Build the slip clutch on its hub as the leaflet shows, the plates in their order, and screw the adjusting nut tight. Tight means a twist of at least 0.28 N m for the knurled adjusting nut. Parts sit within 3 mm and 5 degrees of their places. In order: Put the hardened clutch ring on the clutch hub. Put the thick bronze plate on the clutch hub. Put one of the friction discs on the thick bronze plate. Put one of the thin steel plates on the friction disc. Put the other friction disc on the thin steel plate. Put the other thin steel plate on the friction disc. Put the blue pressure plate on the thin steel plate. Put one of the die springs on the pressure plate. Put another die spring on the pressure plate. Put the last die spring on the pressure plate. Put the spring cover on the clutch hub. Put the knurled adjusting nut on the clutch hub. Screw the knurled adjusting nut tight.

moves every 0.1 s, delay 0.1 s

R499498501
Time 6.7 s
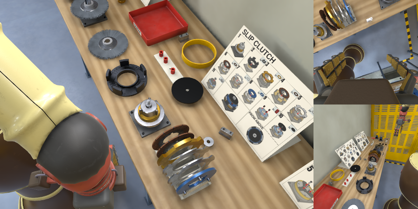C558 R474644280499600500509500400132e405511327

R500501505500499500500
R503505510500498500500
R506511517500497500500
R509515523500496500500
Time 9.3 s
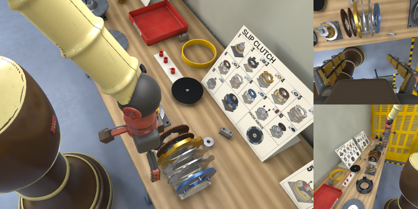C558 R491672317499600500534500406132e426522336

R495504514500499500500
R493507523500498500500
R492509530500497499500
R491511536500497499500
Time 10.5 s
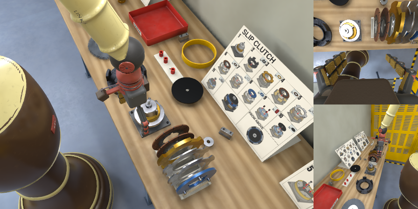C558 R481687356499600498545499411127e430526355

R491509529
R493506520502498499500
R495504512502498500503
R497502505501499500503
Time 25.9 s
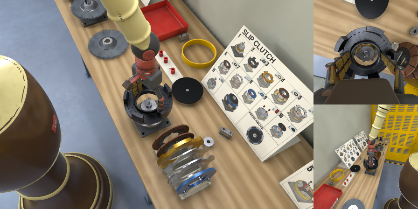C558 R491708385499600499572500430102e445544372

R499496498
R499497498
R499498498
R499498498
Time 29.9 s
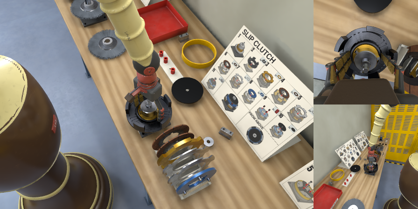C558 R491724384499600499572500430102e453557374

hold
hold
hold
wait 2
R499493499
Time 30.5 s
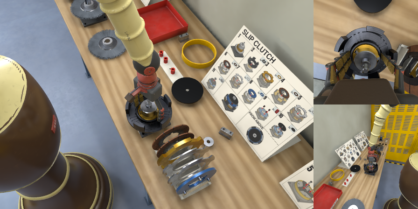C558 R491724384499600499572500430102e453558374

hold
hold
hold
R498492499
hold
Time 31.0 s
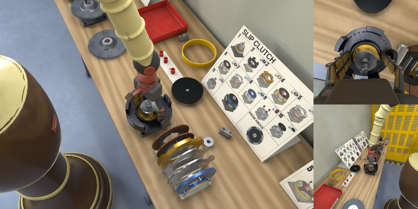C558 R491724384499600499572500430102e453557374

hold
hold
R499498499500500500514
R499498499500500500509
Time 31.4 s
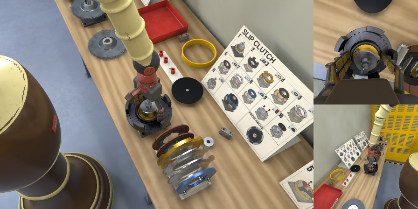C558 R491724384499600500572500430102e453557374

hold
hold
hold
hold
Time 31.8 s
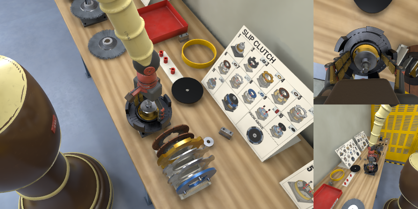C558 R492724384499600500572500430111e453557374

hold
R498502499
R499503499
hold
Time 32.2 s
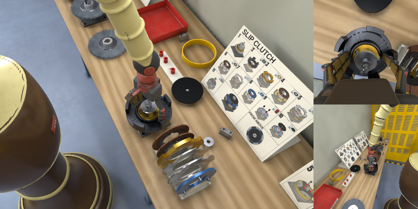C558 R491725384499600499572500430111e453558374

R499499499
hold
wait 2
R499498499
R499493499
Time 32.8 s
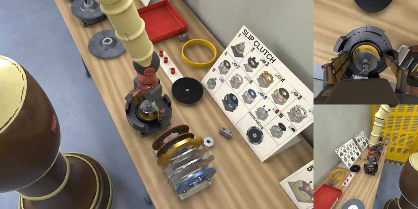C558 R491725384499600500572500430111e453558374

R500487499
R500479499
R499473499
R499469499
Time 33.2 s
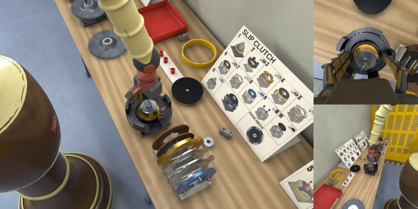C558 R492721384499600500572500430111e451555373

R500466499500501500496
R499465499500503500500
R500464499500505500493
R498465497500506501500
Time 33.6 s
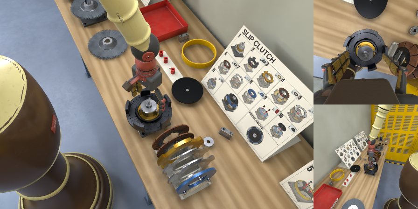C558 R491705384500600500570500428110e443541371

R498466496500506501493
R500469496500505500500
R500473496500504500500
R500480496500503501500
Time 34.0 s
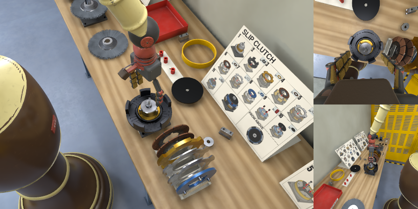C558 R491692383500600500564500423101e436532369

R500487497500502501500
R499493498
R499497499500501500503
hold
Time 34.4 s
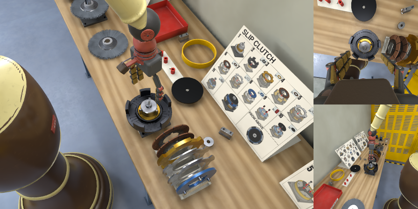C558 R491687382499600500562500421101e434531368

hold
hold
R499498498500500500496
hold
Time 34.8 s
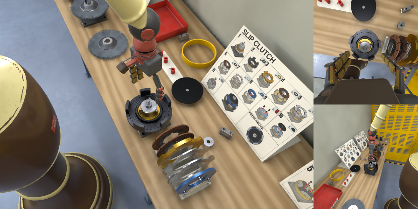C558 R491687382499600500561500421104e434531368

hold
R499498499500500500506
hold
hold
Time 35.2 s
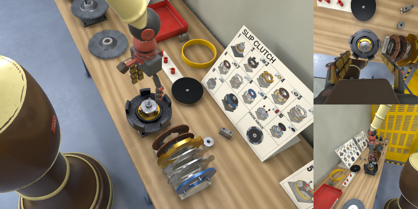C558 R491687382499600500561500421099e434531368

R500499499500500499514
R502499498 B498501500
R503498496 B496503500
R504498496 B495504500
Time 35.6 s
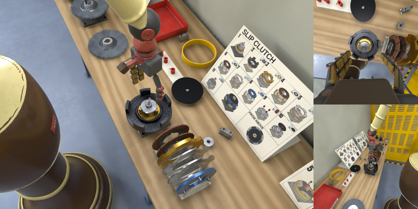C558 R492687382499600499561500421100e434531368

R505498496500500500503 B493504500
R508498495 B492505500
R509498493500500500490 B491506500
R510499493 B490507500
